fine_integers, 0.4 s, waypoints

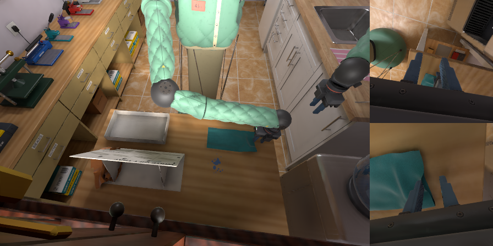R 587 323 27, 0 -12 -99, 4 99 -12, 30. L 507 515 228, 0 0 -100, 100 3 0, 33. Base. Camera 1025 19 868, -52 -10 -85, -11 99 -5
58689,32278,2695,-581,-31336,1928,3013,50660,51483,22812,21821,22593,-37,3297,0,0,0

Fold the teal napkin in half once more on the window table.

58426,31505,3693,-596,-31382,1038,4712,50654,51457,22825,21810,22609,-19,3297,0,-3,-3
